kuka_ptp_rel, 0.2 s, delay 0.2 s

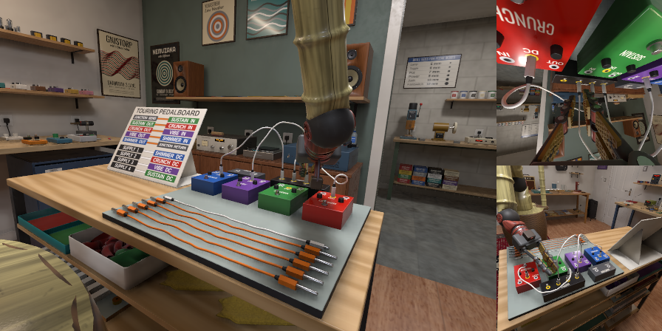R joints 7 30 29 96 134 44 -160, 788 43 110, 79 40 -47, -45 89 0, 17. Torso joints 254. Camera 120 -207 253, 81 55 -20, 57 -82 4

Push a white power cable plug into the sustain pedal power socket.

PTP_REL {A1 0.43, A2 -4.36, A3 -3.03, A4 2.13, A5 -14.41, A6 -8.00, A7 7.11}
SET_torso({t1 -2.6})
